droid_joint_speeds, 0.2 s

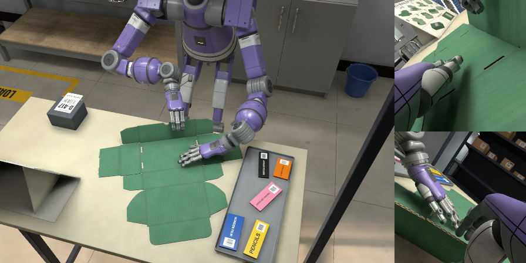R joints 74 31 -74 125 1 -72 63, 477 37 858, 34 16 -93, 85 38 38, 42, tips 15 20 124, 21 75 125, 4 79 125, -12 77 122. L joints 58 25 -14 76 72 -73 -61, 573 164 769, 10 -20 -98, -42 88 -22, 29, tips 56 -104 75, 27 -144 97, 4 -153 102, -17 -144 98. Torso joints 389. Base. Camera 1414 398 1916, -64 -20 -74, -28 96 -2

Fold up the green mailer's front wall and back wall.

[0.00, 0.00, 0.00, 0.01, 0.00, -0.01, 0.00, 0.66, -0.003, -0.017, 0.007, 0.000, -0.028, 0.000, -0.003, -0.031, 0.000, 0.000, -0.023, 0.000, 0.04, 0.06, 0.03, 0.16, 0.02, -0.12, 0.20, 0.72, 0.000, 0.000, 0.000, 0.000, 0.000, 0.000, 0.000, 0.000, 0.000, 0.000, 0.000, 0.000, 0.000, 0.000, 0.000, 0.00]
